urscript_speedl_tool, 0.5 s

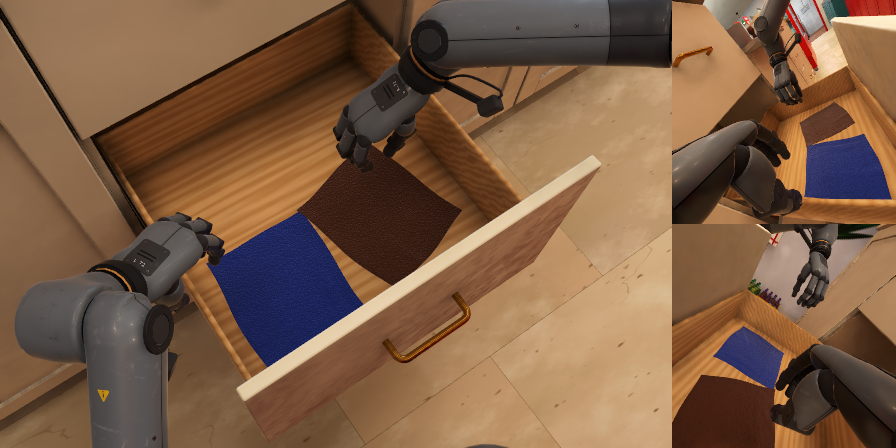R 61 863 489, -1 100 0, -91 -1 -42, 19, tips 17 29 124, 25 64 125, 6 64 124, -14 65 121. L -165 816 297, 6 99 13, -46 14 -88, 43, tips 17 -17 124, 26 -77 125, 6 -77 125, -15 -77 121. Camera 1464, 0 91 41, 100 -1 0

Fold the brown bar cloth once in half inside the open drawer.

speedl(in_tool([0.001, 0.000, 0.057, 0.00, 0.00, 0.00]), a=5) # right
rq_move(205) # right
set_thumb([0.000, 0.000, 0.000]) # right
set_index([0.000, 0.000, 0.000]) # right
set_middle([0.000, 0.000, 0.000]) # right
set_ring([0.000, 0.000, 0.000]) # right
speedl(in_tool([0.001, 0.009, 0.056, 0.00, 0.00, 0.00]), a=5) # left
rq_move(140) # left
set_thumb([0.000, 0.000, 0.000]) # left
set_index([0.000, 0.000, 0.000]) # left
set_middle([0.000, 0.000, 0.000]) # left
set_ring([0.000, 0.000, 0.000]) # left
